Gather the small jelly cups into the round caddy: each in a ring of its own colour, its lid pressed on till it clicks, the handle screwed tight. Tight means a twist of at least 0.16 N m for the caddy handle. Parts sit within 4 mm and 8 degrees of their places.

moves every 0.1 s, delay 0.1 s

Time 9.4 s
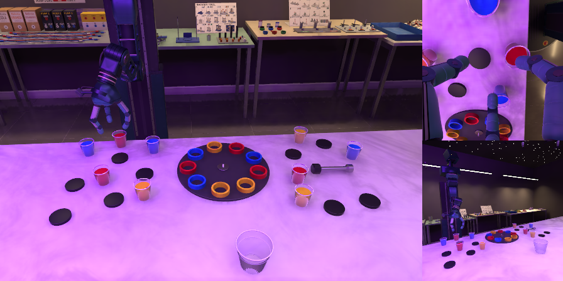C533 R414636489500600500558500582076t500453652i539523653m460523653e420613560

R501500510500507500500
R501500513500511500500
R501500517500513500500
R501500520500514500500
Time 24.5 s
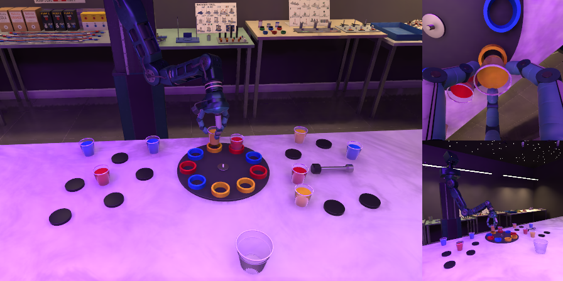C533 R505648492500600500476500597043t500470652i526515652m474515652e449609544

R500516499i488491495m512492495
R500509500i488491495m512492495
Ri488491495m512492495
Ri488491495m512492495
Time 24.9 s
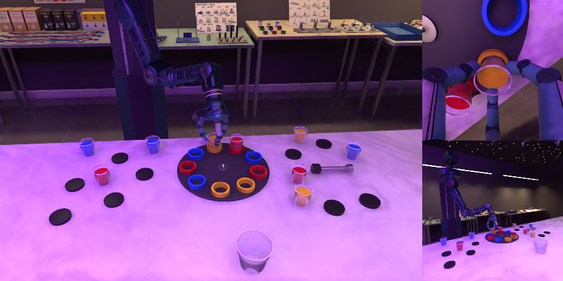C533 R505654492500600500476500597043t500471652i526515652m474515652e447610545

Ri488491495m512492495
Rt500508498i491493497m509494497
Rt500503499i497498499m503498499
R500501500t500499500i501500500m499500500
Rt500499500
R500500500t500498500i501501500m499501500
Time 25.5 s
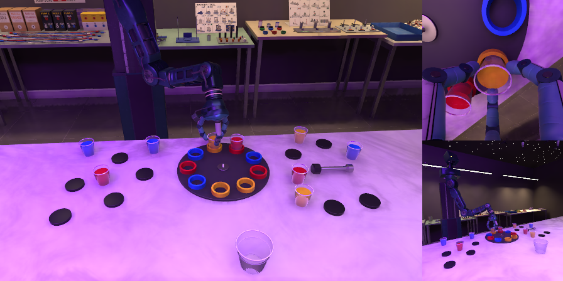C533 R505654492500600500476500597046t500469652i527516652m473516652e447610545

R500498499t500498500i502501500m498501500
R500496499t500494500i505503500m495503500
R500489500t500489500i509505500m490506500
R498481500t500488500i510506500m490506500
